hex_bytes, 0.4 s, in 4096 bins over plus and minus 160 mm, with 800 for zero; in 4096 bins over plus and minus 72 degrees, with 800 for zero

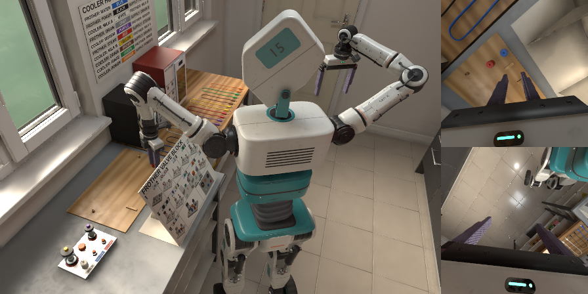R 518 739 1268, 0 100 0, -98 0 -19, 128. L -278 1054 1100, 0 100 -1, 65 -1 -76, 37. Base. Camera 1156, 2 65 76, 100 -3 0

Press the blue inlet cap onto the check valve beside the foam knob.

800800800800800800000AF86F593880B8077E4B66800800800
